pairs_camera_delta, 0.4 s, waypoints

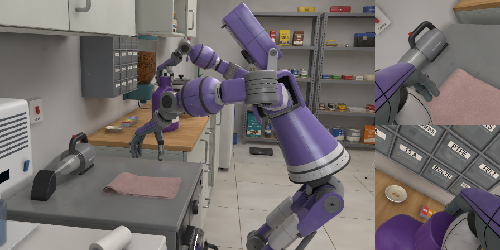R -123 -217 1986, -3 98 21, -94 -9 31, 46, tips 17 9 124, 18 72 126, 2 68 126, -12 60 122. L -131 103 1293, -2 98 20, 87 12 -47, 71, tips 15 -4 124, 21 -90 125, 4 -90 125, -12 -91 122. Camera 502, 2 -98 -21

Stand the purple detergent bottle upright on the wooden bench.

R: position x=+0 y=+5 z=-1 rotation rx=+0.0 ry=+0.0 rz=-0.7 grip=+5 thumb thumb_x=+0 thumb_y=-3 thumb_z=+0 index index_x=+0 index_y=+3 index_z=+0 middle middle_x=+0 middle_y=+3 middle_z=+0 ring ring_x=+0 ring_y=+3 ring_z=+0 | L: position x=+1 y=+1 z=-1 rotation rx=-0.1 ry=-0.3 rz=-0.3 grip=+1 thumb thumb_x=+0 thumb_y=+0 thumb_z=+0 index index_x=+0 index_y=+0 index_z=+0 middle middle_x=+0 middle_y=+1 middle_z=+0 ring ring_x=+0 ring_y=+0 ring_z=+0
